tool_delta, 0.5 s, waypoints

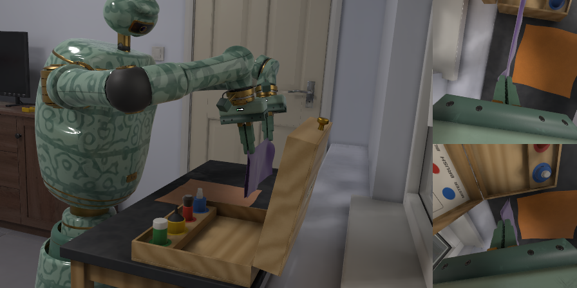R 93 207 1001, 22 97 7, -93 18 33, 3. L 167 210 1208, 8 95 -31, -92 18 33, 3. Base. Camera 394, 1 19 98, 100 -5 0

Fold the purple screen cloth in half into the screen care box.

R610479487505501500503 L606478532506501502502 B500500500
